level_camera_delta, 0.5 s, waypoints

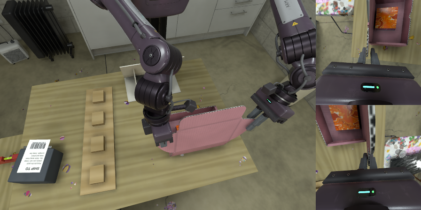R 21 505 160, 14 96 -24, 21 -26 -94, 6. L 315 516 224, -40 86 -32, -22 25 94, 13. Base. Camera 668, 1 86 50, 100 -1 0

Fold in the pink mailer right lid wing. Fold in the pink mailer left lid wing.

R499503507501515496495 L498503507498486504487 B500500500
